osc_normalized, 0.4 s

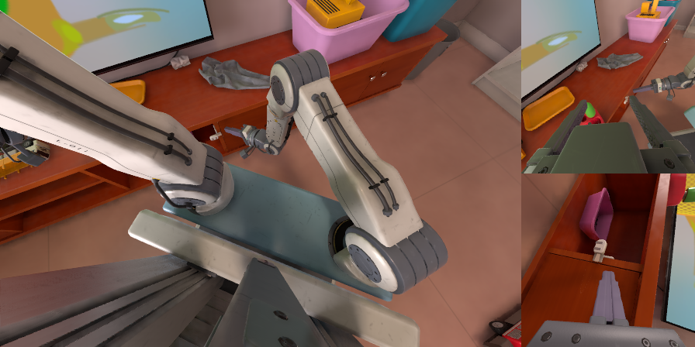R 580 306 193, 19 91 -37, 8 36 93, 0. L 365 482 482, 82 -9 -56, -10 -99 0, 80. Camera 212 20 818, 34 13 -93, 35 -94 0

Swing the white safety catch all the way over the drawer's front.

[-0.141, 0.207, -0.066, 0.019, -0.005, 0.001, 1.00, 0.000, 0.000, 0.000, 0.000, 0.000, 0.000, -1.00]
